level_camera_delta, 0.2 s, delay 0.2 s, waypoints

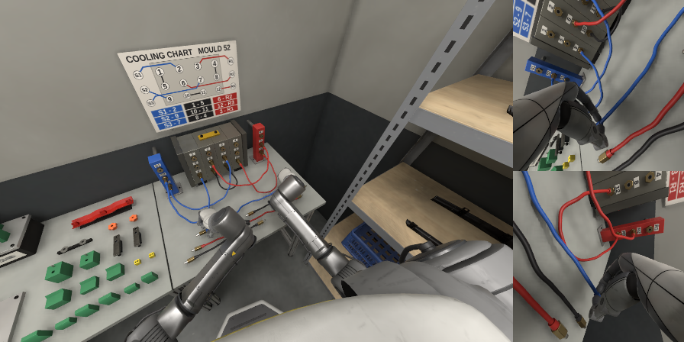R 175 656 541, 54 77 34, -50 -3 86, 0, tips 18 39 122, 19 61 124, 7 47 70, -11 45 62. L -199 667 301, -36 91 -20, 50 1 -86, 0, tips 18 -40 123, 19 -62 124, 7 -48 69, -11 -45 61. Base. Camera 714, 0 73 69, 100 0 0

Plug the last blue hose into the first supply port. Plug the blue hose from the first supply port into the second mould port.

R483453473499492499500t501511496i502489495m500501499r500500500 L506465496499522499500t501494498i501505498m500500500r500500500 B500500500
